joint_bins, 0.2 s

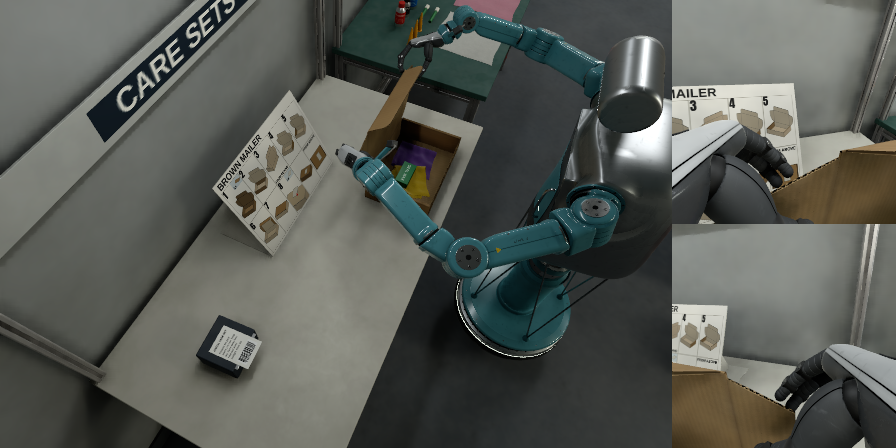R joints 81 44 -54 78 87 -55 41, 665 -197 246, 2 70 -71, 100 -2 0, 45, tips 15 17 124, 21 77 125, 4 77 126. L joints 84 43 -58 71 94 -55 33, 673 200 247, -2 -71 -71, -100 2 0, 45, tips 15 -17 124, 21 -76 125, 4 -77 125. Torso joints 259. Base. Camera 378 986 1228, 22 -48 -85, -90 -43 0

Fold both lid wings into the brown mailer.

128 128 128 128 128 128 128 88 128 134 128 128 124 128 128 123 128 128 128 128 128 128 128 128 93 128 124 128 128 132 128 128 132 128 128 128 128 128
